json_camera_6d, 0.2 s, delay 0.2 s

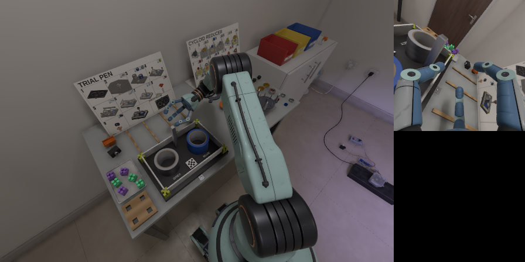R -116 -60 749, -71 67 -22, -70 -64 32, 64, tips 0 -40 147, 35 20 146, -34 20 146. Base. Camera 710, 0 -60 -80
{"arm": {"position": [-0.116, -0.060, 0.749], "rotation": [-0.077, -0.380, -0.922, -0.696, -0.641, 0.322], "gripper": 0.064, "thumb": [0.000, -0.040, 0.147], "index": [0.035, 0.020, 0.146], "middle": [-0.034, 0.020, 0.146]}, "base": [0.000, 0.000, 0.000]}

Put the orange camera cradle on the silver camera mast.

{"arm": {"position": [-0.178, -0.060, 0.754], "rotation": [-0.136, -0.089, -0.987, -0.749, -0.643, 0.162], "gripper": 0.064, "thumb": [0.000, -0.040, 0.147], "index": [0.035, 0.020, 0.146], "middle": [-0.035, 0.020, 0.146]}, "base": [0.000, 0.000, 0.000]}
